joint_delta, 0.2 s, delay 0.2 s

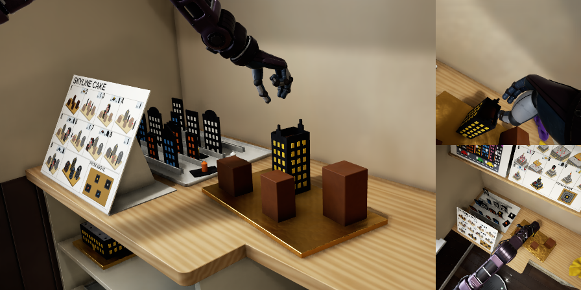R joints 3 119 -84 80 40 -11 134, 118 -762 244, 0 -18 -98, 4 -98 18, 22, tips 13 22 104, 20 57 106, 5 57 105, -8 34 55, -18 33 50. Torso joints 770. Base. Camera -836 -267 486, 89 -33 -31, -37 -93 -8

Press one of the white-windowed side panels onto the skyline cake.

R182586659541699596528501t500500500i500500500m500500500l501500501 B500500500
